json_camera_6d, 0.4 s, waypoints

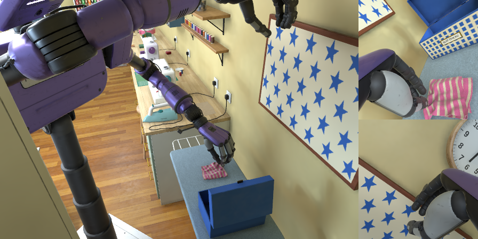R 352 -349 926, 56 62 54, 79 -59 -14, 31, tips 26 54 218, 37 110 219, 7 110 219, -22 111 213, -48 114 191. L 250 249 1469, 30 89 34, -66 -6 75, 6, tips 27 -66 218, 37 -98 220, 7 -98 219, -22 -99 213, -48 -102 191. Camera 1944, -6 -84 -54
{"right": {"position": [0.352, -0.349, 0.926], "rotation": [-0.234, -0.511, 0.827, 0.792, -0.594, -0.142], "gripper": 0.031, "thumb": [0.026, 0.054, 0.218], "index": [0.037, 0.110, 0.219], "middle": [0.007, 0.110, 0.219], "ring": [-0.022, 0.111, 0.213], "little": [-0.048, 0.114, 0.191]}, "left": {"position": [0.250, 0.249, 1.469], "rotation": [-0.690, 0.445, -0.571, -0.660, -0.061, 0.749], "gripper": 0.006, "thumb": [0.027, -0.066, 0.218], "index": [0.037, -0.098, 0.220], "middle": [0.007, -0.098, 0.219], "ring": [-0.022, -0.099, 0.213], "little": [-0.048, -0.102, 0.191]}}

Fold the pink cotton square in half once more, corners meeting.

{"right": {"position": [0.353, -0.349, 0.925], "rotation": [-0.234, -0.511, 0.827, 0.792, -0.594, -0.142], "gripper": 0.031, "thumb": [0.026, 0.053, 0.218], "index": [0.037, 0.110, 0.219], "middle": [0.007, 0.111, 0.219], "ring": [-0.022, 0.110, 0.213], "little": [-0.048, 0.114, 0.191]}, "left": {"position": [0.255, 0.263, 1.476], "rotation": [-0.681, 0.460, -0.570, -0.661, -0.051, 0.749], "gripper": 0.007, "thumb": [0.027, -0.066, 0.217], "index": [0.037, -0.098, 0.220], "middle": [0.007, -0.098, 0.220], "ring": [-0.022, -0.099, 0.213], "little": [-0.048, -0.102, 0.191]}}
